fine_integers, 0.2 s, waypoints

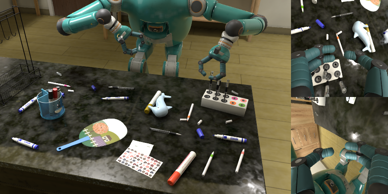R 455 -22 645, -15 69 -70, 15 -69 -71, 22, tips 0 -20 129, 12 19 131, -12 19 130. L 633 319 628, 45 -37 -81, -45 -88 15, 18, tips 0 18 130, 12 -17 130, -12 -17 130. Base. Camera 1755 290 1277, -81 -17 -57, -21 98 0
45459,-2229,64547,-23428,-2453,1039,2167,0,-1999,12935,1151,1880,13052,-1151,1876,13040,63343,31854,62786,26905,-5824,7833,1758,0,1783,12968,1152,-1679,13043,-1151,-1690,13019,0,0,0

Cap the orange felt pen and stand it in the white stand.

45462,-2228,64569,-23417,-2449,1038,2152,0,-1983,12938,1152,1892,13044,-1152,1888,13032,64544,30601,59796,28241,-4786,5706,1786,0,1805,12982,1151,-1707,13057,-1152,-1717,13032,-1,1,-1
